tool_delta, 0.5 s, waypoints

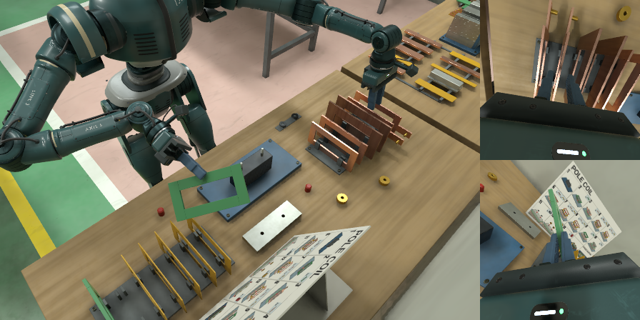R -84 673 505, 73 28 -62, -17 -81 -56, 7. L 427 742 836, 12 98 -13, -75 0 -66, 26. Base. Camera 868, 1 78 63, 100 -1 0

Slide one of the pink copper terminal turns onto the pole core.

R592378490485541444493 L500500500
